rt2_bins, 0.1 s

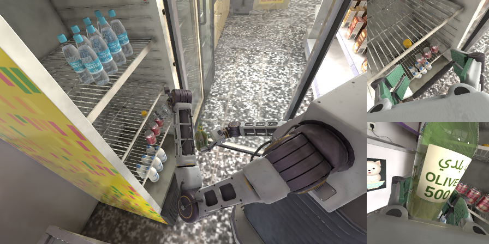R 493 274 837, 13 99 -8, 99 -13 0, 70. L 640 378 1075, 66 18 -73, 30 -95 4, 104. Camera -35 524 1731, 62 -21 -75, -46 -88 -14

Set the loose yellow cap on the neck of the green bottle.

0 128 128 128 128 128 128 124 142 139 128 125 134 140 19
